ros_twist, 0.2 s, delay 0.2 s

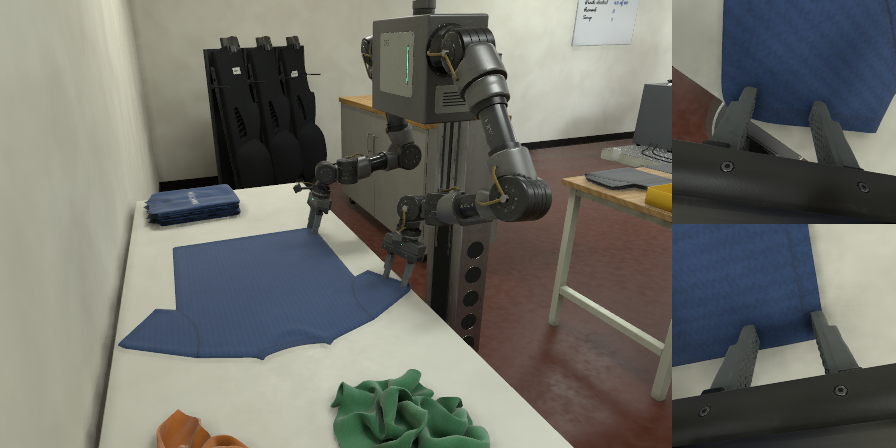R 334 -237 816, 26 0 -96, 1 -100 0, 50. L 226 226 819, 26 1 -97, 49 -87 12, 50. Base. Camera 746 1288 1446, -29 -88 -36, -95 32 -2

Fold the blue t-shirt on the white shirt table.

right_twist: {linear: {x: -0.001, y: 0.011, z: 0.000}, angular: {x: 0.02, y: 0.01, z: 0.00}}
right_gripper: {position: 0.035}
left_twist: {linear: {x: 0.003, y: -0.002, z: 0.002}, angular: {x: -0.02, y: 0.02, z: 0.00}}
left_gripper: {position: 0.032}
cmd_vel: {linear: {x: 0.000, y: 0.000}, angular: {z: 0.00}}
